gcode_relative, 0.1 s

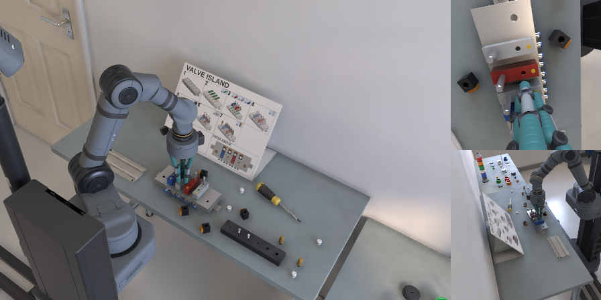R 404 20 933, 0 0 -100, -85 -53 0, 14. Base. Camera -434 -607 2087, 63 35 -69, 55 -83 7

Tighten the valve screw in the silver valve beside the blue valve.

G91 G1 X-0.3 Y0.4 Z0.1 A0.0 B0.0 C12.0 S14.1
